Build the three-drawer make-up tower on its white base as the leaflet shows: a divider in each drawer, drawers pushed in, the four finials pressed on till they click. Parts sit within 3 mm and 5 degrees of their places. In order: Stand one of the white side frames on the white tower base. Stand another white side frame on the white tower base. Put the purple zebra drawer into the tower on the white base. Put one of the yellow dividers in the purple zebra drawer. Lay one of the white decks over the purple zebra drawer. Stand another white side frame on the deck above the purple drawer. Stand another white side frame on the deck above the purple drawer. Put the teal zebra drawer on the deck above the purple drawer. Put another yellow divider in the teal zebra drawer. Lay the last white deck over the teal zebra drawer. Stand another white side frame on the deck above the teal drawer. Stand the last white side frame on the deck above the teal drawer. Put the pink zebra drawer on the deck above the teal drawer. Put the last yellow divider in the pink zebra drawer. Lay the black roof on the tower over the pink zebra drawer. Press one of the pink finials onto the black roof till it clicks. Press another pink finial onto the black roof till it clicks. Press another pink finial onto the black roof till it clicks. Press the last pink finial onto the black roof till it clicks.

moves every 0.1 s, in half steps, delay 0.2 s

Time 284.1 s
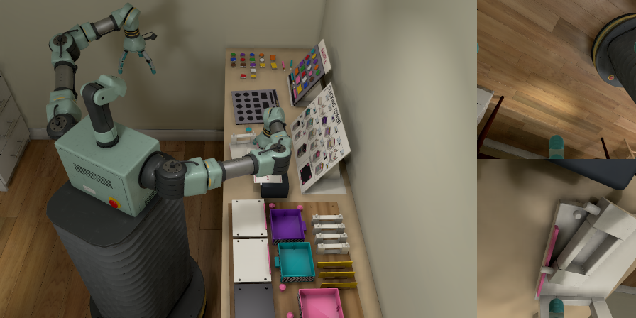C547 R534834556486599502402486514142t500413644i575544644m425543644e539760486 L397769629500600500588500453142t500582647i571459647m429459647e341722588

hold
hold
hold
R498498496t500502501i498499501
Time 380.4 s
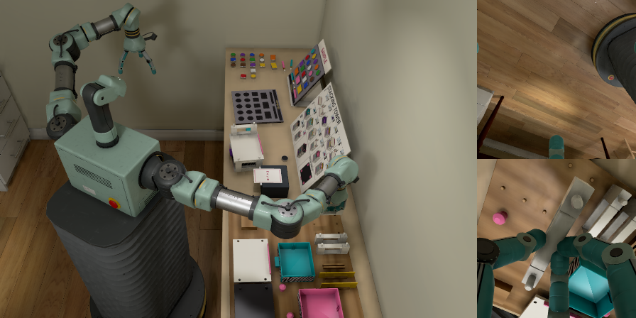C547 R590807471500600509503509400007t500481646i507505642m496506644e540746416 L397769629500600500588500453142t500582647i571459647m429459647e341722588

R436494563m523475474
R420494579501498498500
R409494591t500533479i478481480
R405494593503498499500
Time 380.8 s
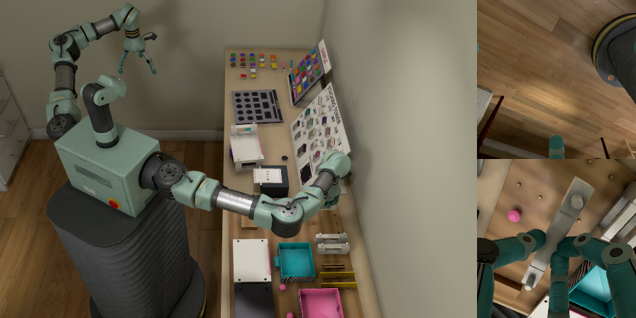C547 R584807479500600509504509400007t500481646i507505642m496506644e540746417 L397769629500600500588500453142t500582647i571459647m429459647e341722588

R404494595
R404494595503498499500t500533478i479481481m522474475
R404494595503498499500
R404494595503498499500e517488572
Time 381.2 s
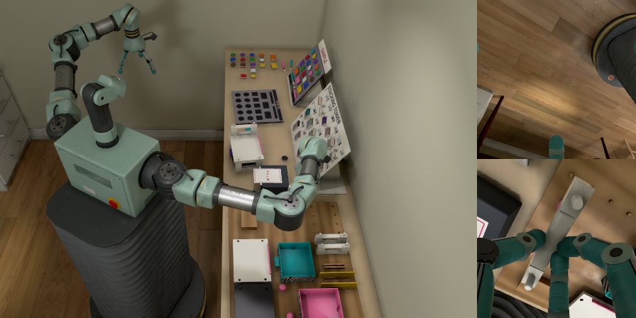C547 R567806495501600510505510401007t500481646i507505642m496506644e542746422 L397769629500600500588500453142t500582647i571459647m429459647e341722588

R405492593503498499500i480481482m521474475e516484581
R405492593
R404494595503498499500
R404494595
